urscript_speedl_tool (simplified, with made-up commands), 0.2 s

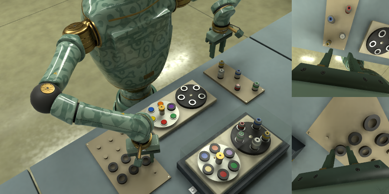R -75 890 494, 1 100 0, -99 1 -10, 35. L 248 779 944, 0 100 0, -81 0 -59, 47. Camera 1764, -6 74 67, 100 8 0

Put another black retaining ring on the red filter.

right: speedl(in_tool([0.002, -0.002, -0.064, 0.00, 0.00, 0.00]), a=5)
right: rq_move(188)
left: speedl(in_tool([0.000, 0.000, 0.000, 0.00, 0.00, 0.00]), a=5)
left: rq_move(145)
